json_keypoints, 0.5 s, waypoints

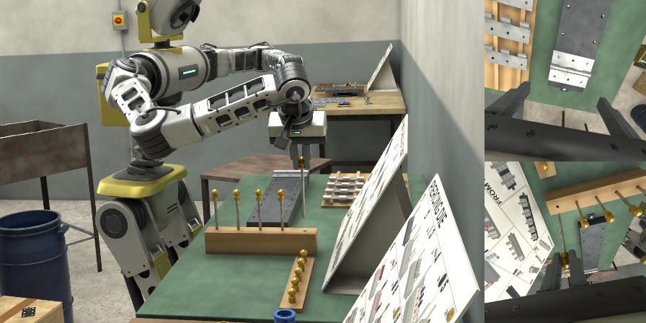R 494 -285 200, -9 52 -85, -99 -17 0, 13. L 308 275 143, -1 0 -100, -99 -17 0, 110. Base. Camera 875 -1592 511, -36 91 -22, 93 36 -5
{"right": {"points": [504.4, -348.1, 301.9, 509.8, -282.5, 200.1, 477.3, -288.1, 200.1]}, "left": {"points": [308.2, 274.2, 263.1, 243.5, 263.6, 143.4, 371.6, 285.6, 142.8]}, "base": [0.0, 0.0, 0.000]}

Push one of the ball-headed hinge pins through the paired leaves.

{"right": {"points": [501.7, -328.2, 387.5, 501.0, -263.7, 285.8, 481.2, -267.1, 285.8]}, "left": {"points": [308.2, 274.2, 263.4, 243.6, 263.7, 143.7, 371.7, 285.7, 143.2]}, "base": [-0.2, 0.0, 0.000]}
